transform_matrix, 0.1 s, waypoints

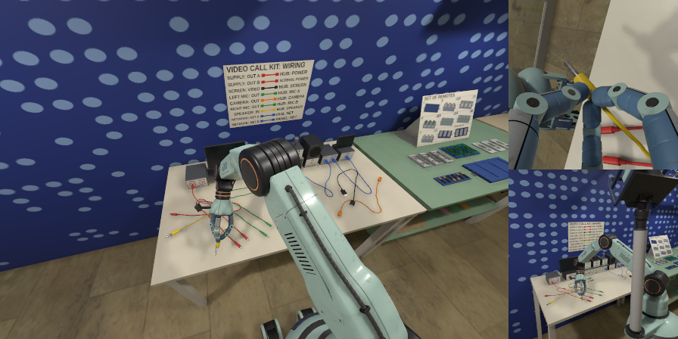R 370 251 83, -68 25 -69, 65 -23 -72, 4, tips 0 -13 148, 7 3 143, -8 3 143. Base. Head -14 44. Camera 52 190 731, 70 -17 -69, -24 -97 0
matrix: 0.341 0.652 -0.677 0.370 0.940 -0.229 0.253 0.251 0.011 -0.723 -0.691 0.083; gripper: 0.004; thumb: 0.000 -0.013 0.148; index: 0.007 0.003 0.143; middle: -0.008 0.003 0.143
base: 0.000 0.000 0.000
head: -0.244 0.767

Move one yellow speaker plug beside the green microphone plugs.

matrix: 0.060 0.690 -0.722 0.364 0.998 -0.040 0.045 0.207 0.002 -0.723 -0.691 0.084; gripper: 0.000; index: 0.000 0.002 0.138; middle: -0.001 0.002 0.139
head: -0.235 0.772
